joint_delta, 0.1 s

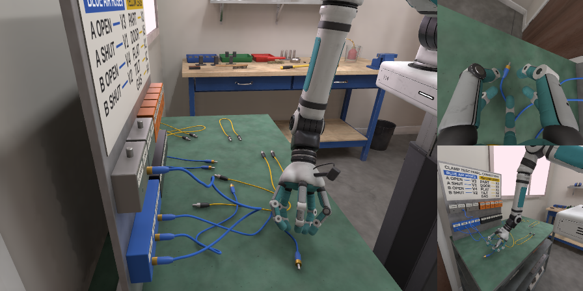R joints -19 55 118 -65 -38 119, 481 296 64, 15 65 -74, 87 -45 -21, 50, tips 0 -33 147, 31 -10 146, 19 27 146, -19 27 146, -32 -10 147. Torso joints 849. Base. Camera 662 797 520, 0 -90 -45, -100 -1 1

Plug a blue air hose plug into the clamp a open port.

R479530459482500513501t500500500i500500500m501500500r500500500l500500500 B500500500
